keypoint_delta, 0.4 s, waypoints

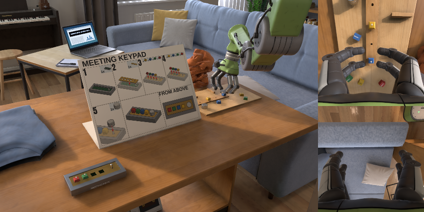R 938 367 1472, 0 100 0, -85 0 -53, 126, tips 18 -74 147, 18 74 147, -18 74 147, -18 -74 147. L 281 539 1190, -22 97 -13, -51 0 86, 26, tips 18 21 131, 18 -21 131, -18 -21 131, -18 21 131. Base. Camera 574, 0 46 89, 100 -1 0

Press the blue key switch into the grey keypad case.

R500500500500500500500500500 L502504501i500501500m500501500r500500500 B500500500
